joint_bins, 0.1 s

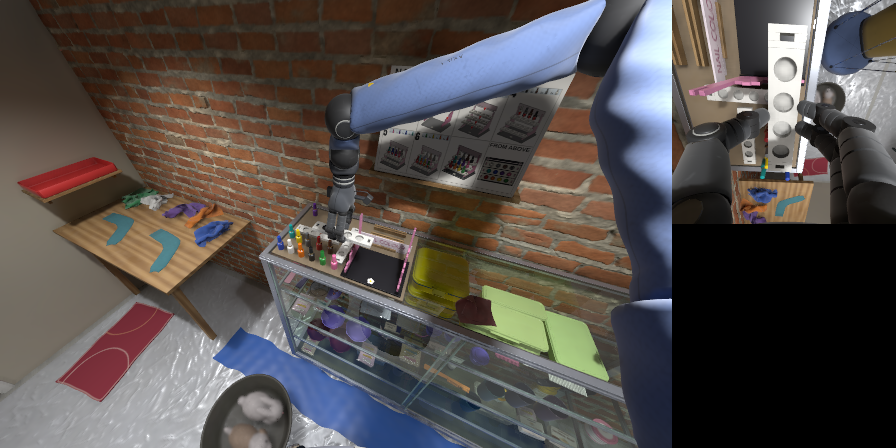R joints 117 22 -115 112 -67 18 24, 686 -24 1280, 0 0 -100, -91 42 0, 34, tips 0 -30 176, 15 26 178, -15 26 178. Torso joints 946. Base. Head 0 40. Camera 143 -4 1771, 76 0 -65, 0 -100 0

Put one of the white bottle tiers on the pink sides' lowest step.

129 135 127 139 128 124 131 33 128 128 128 128 128 128 128 128 128 128 128 128 128 128 128
